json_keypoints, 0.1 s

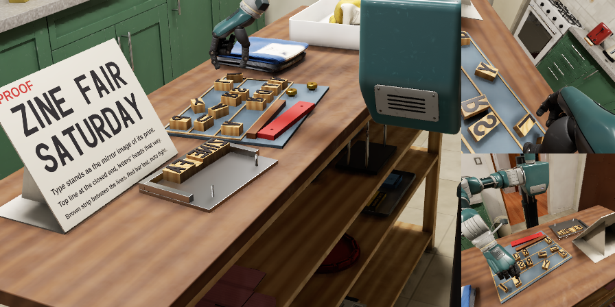R 616 -358 75, 0 1 -100, 89 45 0, 30, tips 15 16 124, 15 78 125, 6 43 74, -9 41 65, -21 39 60. Base. Camera -291 1236 664, 45 -79 -41, -88 -48 -5
{"arm": {"points": [616.4, -358.7, 194.8, 593.7, -369.2, 74.8, 638.5, -346.8, 74.8], "thumb": [14.9, 15.5, 124.5], "index": [14.8, 77.9, 125.3], "middle": [5.8, 43.4, 73.8], "ring": [-9.5, 40.5, 65.4], "little": [-20.9, 39.3, 59.6]}, "base": [0.0, 0.0, 0.000]}

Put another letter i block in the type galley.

{"arm": {"points": [625.9, -391.3, 189.2, 603.9, -403.0, 69.2, 647.6, -378.8, 69.2], "thumb": [14.9, 15.6, 124.5], "index": [14.8, 78.2, 125.2], "middle": [5.7, 43.9, 73.6], "ring": [-9.5, 40.5, 65.1], "little": [-20.7, 39.3, 59.6]}}
